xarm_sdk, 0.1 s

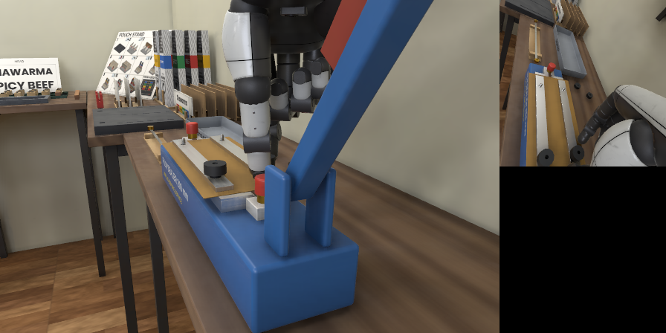R 572 -166 101, -1 0 -100, 58 81 -1, 18, tips 22 38 177, 22 95 178, 9 61 104, -14 58 93, -30 54 83. Base. Camera 411 -507 205, 37 88 -31, 92 -39 0
arm.set_servo_cartesian([571.6, -165.8, 100.6, -179.5, -0.4, 144.3])
arm.set_gripper_position(114)
arm.move_thumb(21.6, 38.4, 176.6)
arm.move_index(21.6, 94.5, 177.9)
arm.move_middle(9.0, 61.3, 104.3)
arm.move_ring(-14.0, 57.6, 93.3)
arm.move_little(-30.2, 54.4, 83.5)
base.move(0.0, 0.0, 0.0)

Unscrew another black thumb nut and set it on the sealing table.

arm.set_servo_cartesian([570.5, -165.6, 101.9, -179.8, 0.0, 124.8])
arm.set_gripper_position(112)
arm.move_thumb(21.0, 38.2, 176.6)
arm.move_index(21.4, 94.5, 177.6)
arm.move_middle(8.7, 61.6, 105.6)
arm.move_ring(-14.2, 57.7, 93.9)
arm.move_little(-30.2, 55.4, 84.5)
base.move(-0.1, 0.0, 0.0)
